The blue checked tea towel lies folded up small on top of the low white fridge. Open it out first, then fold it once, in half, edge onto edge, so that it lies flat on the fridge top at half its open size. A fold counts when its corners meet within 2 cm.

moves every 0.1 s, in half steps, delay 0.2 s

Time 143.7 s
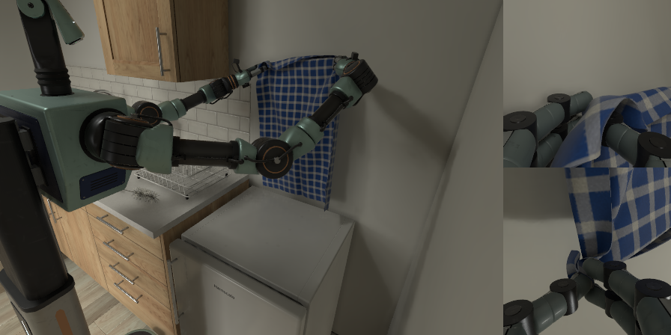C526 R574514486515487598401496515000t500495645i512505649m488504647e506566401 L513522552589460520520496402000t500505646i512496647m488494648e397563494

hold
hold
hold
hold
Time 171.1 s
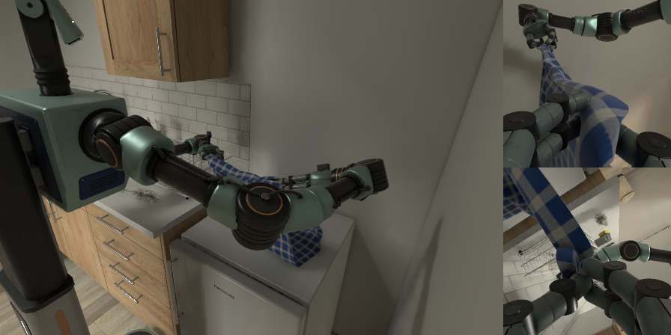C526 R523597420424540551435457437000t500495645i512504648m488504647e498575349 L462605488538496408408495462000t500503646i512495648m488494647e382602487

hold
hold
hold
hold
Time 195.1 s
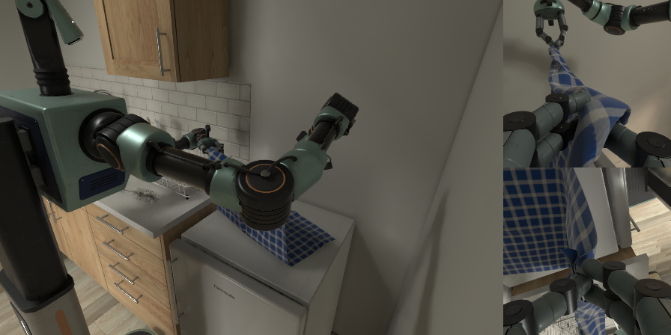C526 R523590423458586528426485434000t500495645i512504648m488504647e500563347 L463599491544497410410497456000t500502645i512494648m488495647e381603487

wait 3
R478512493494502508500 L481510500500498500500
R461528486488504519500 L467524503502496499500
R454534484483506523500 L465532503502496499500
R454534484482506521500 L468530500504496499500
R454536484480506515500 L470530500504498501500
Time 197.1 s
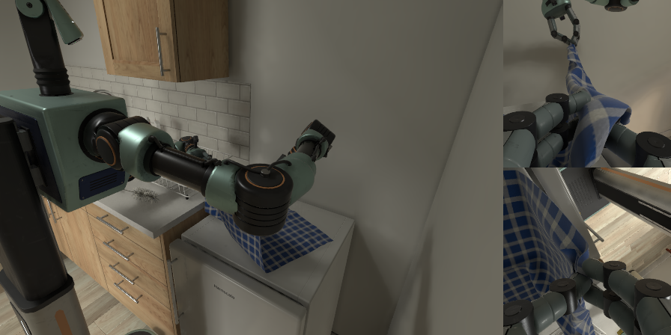C526 R505605417443582507428454448000t500494646i512504648m488503647e499563344 L451613492548503412412499452000t500502645i512494648m488495647e371614482

hold
hold
hold
hold
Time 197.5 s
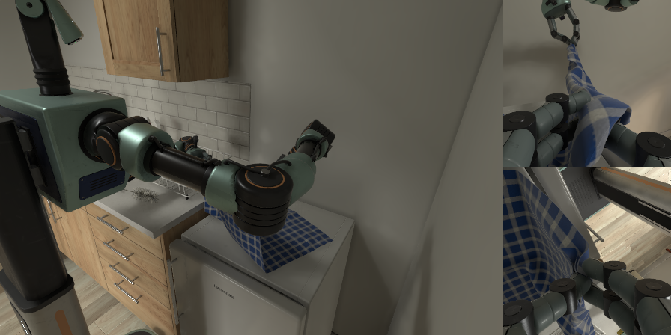C526 R505605417443582507428454448000t500494646i512504648m488503647e499563344 L451613492548503412412499452000t500502645i512494648m488495647e371614482

hold
hold
hold
hold
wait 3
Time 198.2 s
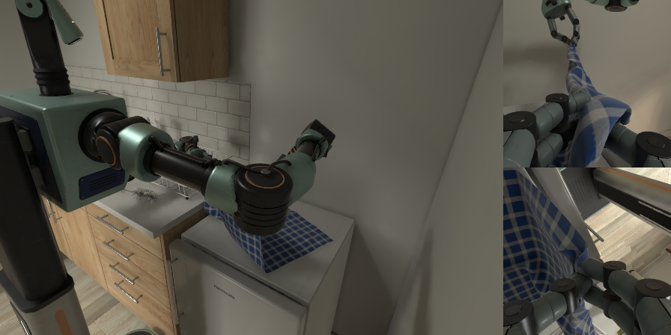C526 R505605417443582507428454448000t500494646i512504648m488503647e499563344 L451613492548503412412499452000t500502645i512494648m488495647e371614482

hold
hold
hold
hold
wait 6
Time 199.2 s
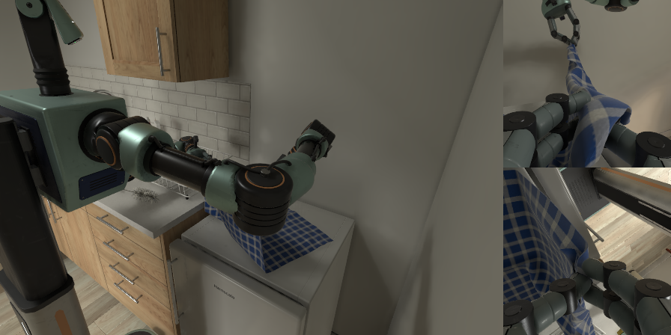C526 R505605417443582507428454448000t500494646i512504648m488503647e499563344 L451613492548503412412499452000t500502645i512494648m488495647e371614482

hold
hold
hold
hold
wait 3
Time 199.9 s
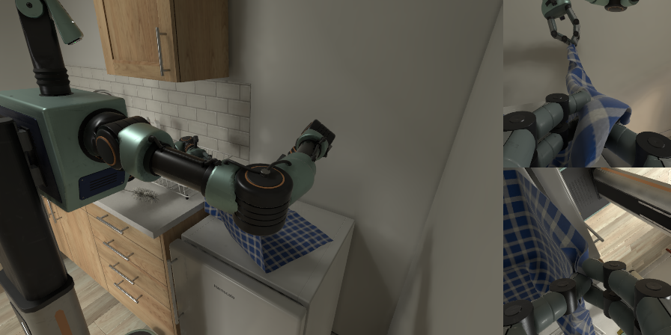C526 R505605417443582507428454448000t500494646i512504648m488503647e499563344 L451613492548503412412499452000t500502645i512494648m488495647e371614482

hold
hold
hold
hold
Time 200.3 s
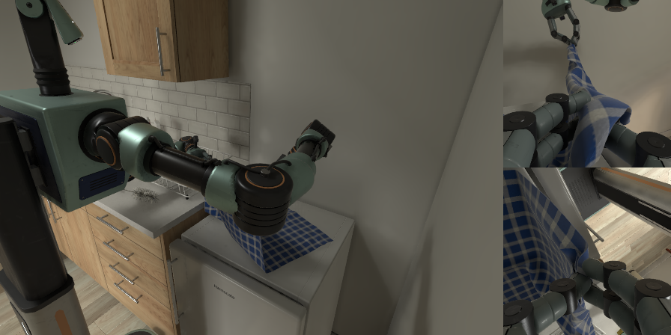C526 R505605417443582507428454448000t500494646i512504648m488503647e499563344 L451613492548503412412499452000t500502645i512494648m488495647e371614482

hold
hold
hold
hold
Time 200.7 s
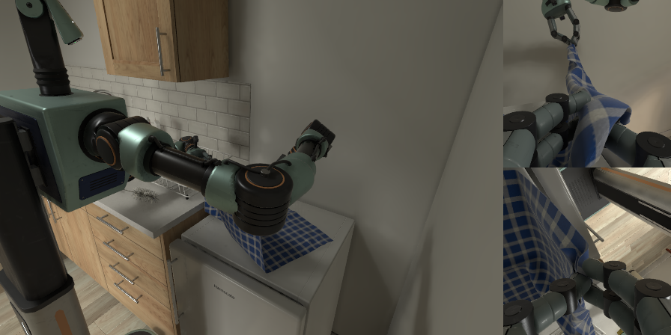C526 R505605417443582507428454448000t500494646i512504648m488503647e499563344 L451613492548503412412499452000t500502645i512494648m488495647e371614482

hold
hold
hold
hold
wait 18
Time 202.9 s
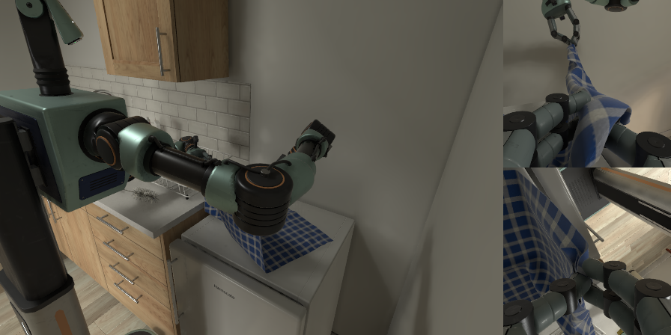C526 R505605417443582507428454448000t500494646i512504648m488503647e499563344 L451613492548503412412499452000t500502645i512494648m488495647e371614482

hold
hold
hold
hold
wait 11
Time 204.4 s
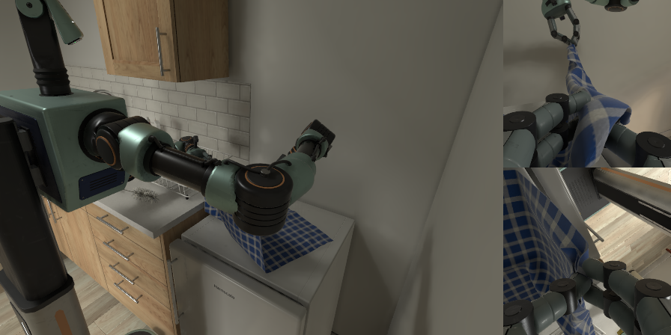C526 R505605417443582507428454448000t500494646i512504648m488503647e499563344 L451613492548503412412499452000t500502645i512494648m488495647e371614482

hold
hold
hold
hold
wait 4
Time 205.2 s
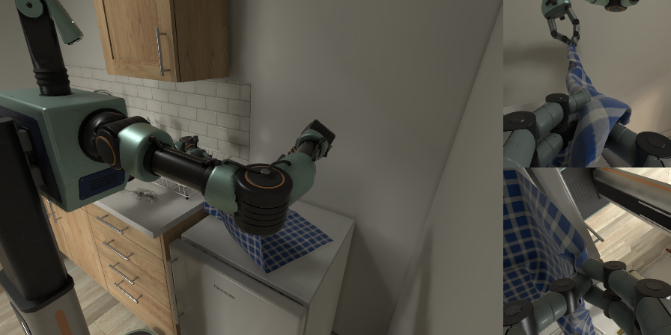C526 R505605417443582507428454448000t500494646i512504648m488503647e499563344 L451613492548503412412499452000t500502645i512494648m488495647e371614482

hold
hold
hold
hold
hold
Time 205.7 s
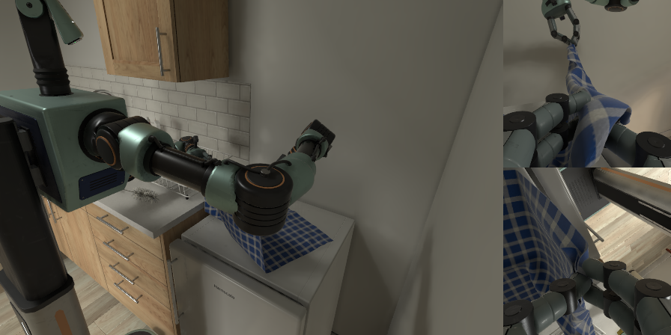C526 R505605417443582507428454448000t500494646i512504648m488503647e499563344 L451613492548503412412499452000t500502645i512494648m488495647e371614482

hold
hold
hold
hold
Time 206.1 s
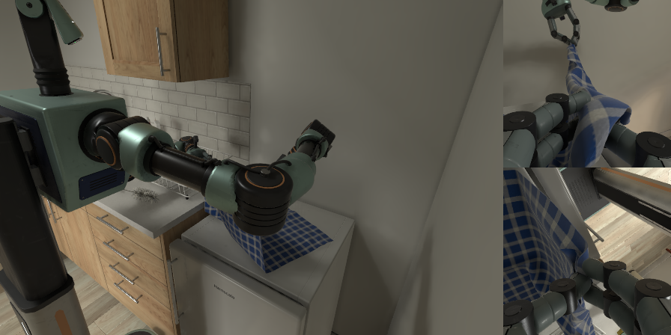C526 R505605417443582507428454448000t500494646i512504648m488503647e499563344 L451613492548503412412499452000t500502645i512494648m488495647e371614482

hold
hold
hold
hold
R508498499501496485500 L510500505500496506500
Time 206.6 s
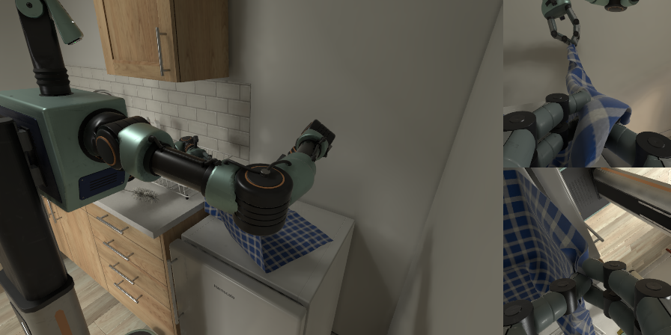C526 R505605417443582507428454448000t500494646i512504648m488503647e499563344 L451613492548503412412499452000t500502645i512494648m488495647e371614482

R518498502502492474500 L523502511498492513500
R518496502501492472500 L524502513499492511500
R514498504500494475500 L518502511499494509500
R511498501498494475500 L515502507501494508500
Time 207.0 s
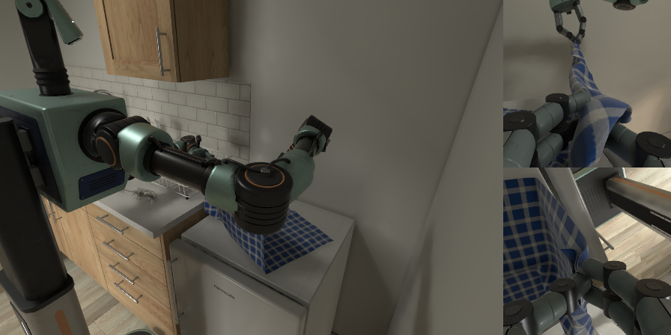C526 R508605418452588505425463445000t500494646i512504648m488503647e499562345 L454613493550505414414493449000t500502645i512494648m488495647e372613483

R510500503499494477500 L515502507501494508500
R516502503498496471500 L520504510499492511500
R522502507501496466500 L528506514499492515500
R526502508501498466500 L531508517500490517500
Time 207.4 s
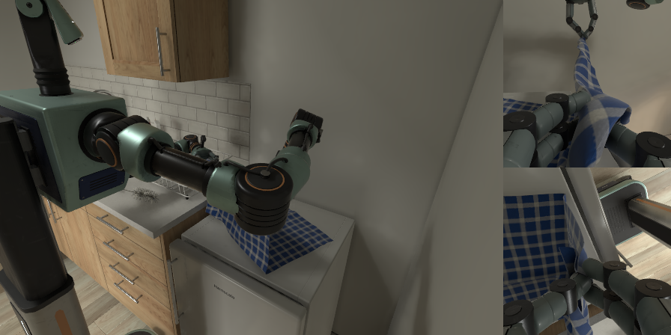C526 R511606419466594503423474442000t500495645i512504648m488503647e499564345 L458614495553508416416489447000t500502645i512494648m488495647e374611485

R527504510502498470500 L531508517500488517500
R527506512504500473500 L531510517500486517500
R529508511505502477500 L531510517500486519500
R529510511505502484500 L531512517498484520500
